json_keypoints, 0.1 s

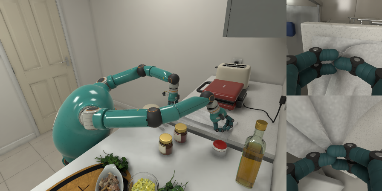R 803 -291 35, 53 -10 -84, 85 14 52, 0, tips 0 -6 129, 12 -1 129, -12 3 131. L 573 -26 28, 0 0 -100, 71 71 0, 0, tips 0 8 129, 12 -3 130, -12 -3 130. Camera 304 -970 614, 6 90 -43, 99 -10 -7
{"right": {"points": [739.1, -279.2, 136.3, 794.1, -292.0, 30.0, 811.0, -289.2, 40.3], "thumb": [0.0, -6.4, 129.2], "index": [11.5, -1.2, 129.0], "middle": [-11.5, 2.8, 130.6]}, "left": {"points": [572.7, -26.1, 147.5, 579.9, -18.8, 27.6, 565.8, -33.0, 27.5], "thumb": [0.0, 8.5, 128.8], "index": [11.5, -2.6, 130.3], "middle": [-11.5, -2.6, 130.5]}}

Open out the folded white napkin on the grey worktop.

{"right": {"points": [730.8, -292.6, 131.0, 781.2, -305.4, 22.3, 798.6, -303.1, 32.0], "thumb": [0.0, 0.3, 125.0], "index": [11.5, -3.9, 127.0], "middle": [-11.5, -3.9, 126.8]}, "left": {"points": [563.0, -34.9, 139.7, 570.0, -27.9, 19.7, 555.8, -42.0, 19.8], "thumb": [0.0, 1.6, 124.6], "index": [11.5, 3.1, 127.0], "middle": [-11.5, 2.5, 127.6]}}
